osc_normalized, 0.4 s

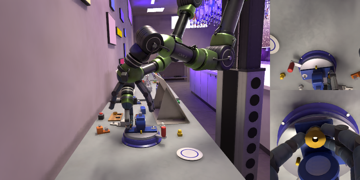R 566 76 76, 0 0 -100, -31 -95 0, 21, tips 0 -21 146, 12 17 146, -12 18 147. L 601 321 233, 0 0 -100, 86 -50 0, 126, tips 0 75 145, 12 -74 147, -12 -74 147. Base. Camera 743 989 415, -23 -96 -18, -97 24 -4

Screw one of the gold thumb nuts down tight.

[0.001, 0.005, 0.007, 0.000, -0.011, -0.103, 0.90, 0.000, 0.000, 0.000, 0.000, 0.000, 0.000, 0.000, 0.000, 0.000, 0.000, 0.000, 0.000, 0.000, 0.000, 0.000, -1.00, 0.000, 0.000, 0.000, 0.000, 0.000, 0.000, 0.000, 0.000, 0.000, 0.000, 0.000, 0.000]
